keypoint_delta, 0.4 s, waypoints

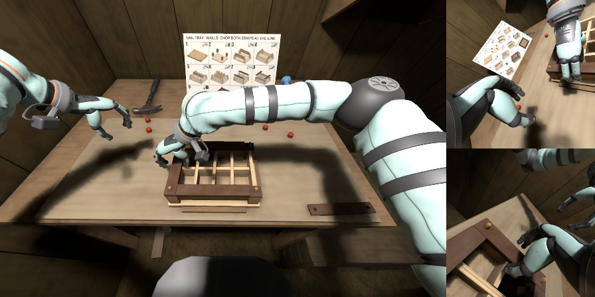R -137 367 244, -1 100 0, -100 -1 2, 46, tips 13 10 105, 18 68 106, 3 68 105. L -275 281 293, 0 100 0, -51 0 -86, 40, tips 13 -13 105, 18 -66 106, 3 -65 105. Base. Head 1 42. Camera 463, 0 77 63, 100 0 0

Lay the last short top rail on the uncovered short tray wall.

R543476483496499508506499492t500500500i500500500m500500500 L500500500t500500500 B500500500 E500500
